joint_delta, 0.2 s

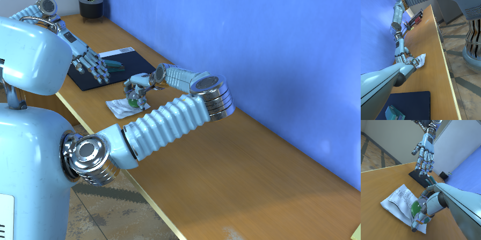R joints -45 128 60 105 126 -24 -21, 623 -171 27, 1 0 -100, 71 71 1, 68, tips 16 46 128, 25 130 128, 6 133 128, -11 129 123, -28 129 106. L joints 110 50 -61 56 118 -92 -72, 674 73 81, 13 22 -97, 25 93 25, 54, tips 57 -140 61, 29 -204 86, 5 -218 92, -19 -207 87, -45 -175 76. Torso joints 126. Camera -467 -413 750, 81 5 -58, 13 -99 9

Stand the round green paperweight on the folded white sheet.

R501503497499498498503508t499496500i500506500m500505500r500506500l500506500 L500500500500500500500499t501500500i500500500m500500500r500500500
